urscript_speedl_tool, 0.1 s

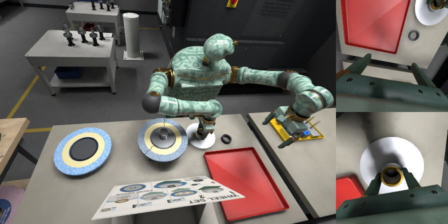R 263 695 488, 0 100 1, -14 -1 99, 58. L 517 501 372, -2 100 2, -15 -2 99, 110. Base. Camera 731, 7 74 67, 99 -10 0

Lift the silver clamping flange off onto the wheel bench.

speedl(in_tool([0.002, 0.004, 0.019, 0.00, 0.00, 0.00]), a=5) # right
rq_move(144) # right
speedl(in_tool([0.000, 0.000, 0.000, 0.00, 0.00, 0.00]), a=5) # left
rq_move(0) # left
set_base([0.000, 0.000, 0.00])
